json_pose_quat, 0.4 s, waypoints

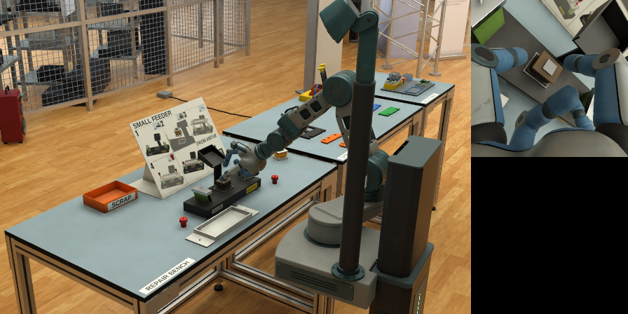R 512 -181 116, 74 -6 -67, -10 -100 -1, 84, tips 0 -52 158, 39 0 158, 0 52 157, 24 0 104. Base. Camera -512 1510 995, 47 -79 -38, -86 -51 0
{"arm": {"position": [0.512, -0.181, 0.116], "rotation": [0.014, 0.912, -0.046, 0.407], "gripper": 0.084, "thumb": [0.000, -0.052, 0.158], "index": [0.039, 0.000, 0.158], "middle": [0.000, 0.052, 0.157], "ring": [0.024, 0.000, 0.104]}, "base": [0.000, 0.000, 0.000]}

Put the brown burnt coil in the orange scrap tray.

{"arm": {"position": [0.544, -0.185, 0.071], "rotation": [0.014, 0.912, -0.045, 0.407], "thumb": [0.000, -0.052, 0.157], "middle": [0.000, 0.051, 0.157], "ring": [0.023, 0.000, 0.098]}}
